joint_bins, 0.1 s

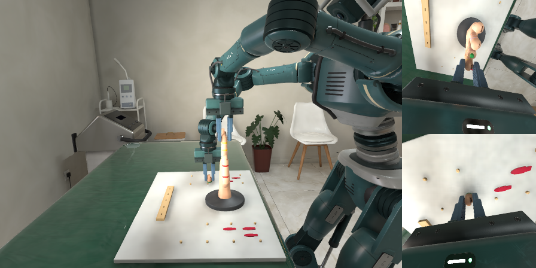R joints 88 24 -125 79 -84 54 -38, 499 -157 35, 0 1 -100, -100 -1 0, 18. L joints 109 19 -110 96 107 -75 -16, 444 40 254, 0 0 -100, -100 -3 0, 19. Torso joints 429. Base. Camera 478 810 452, 5 -97 -24, -100 -4 -4

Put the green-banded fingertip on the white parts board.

128 128 128 128 128 128 128 68 128 128 128 128 128 128 128 23 128 128 128 128
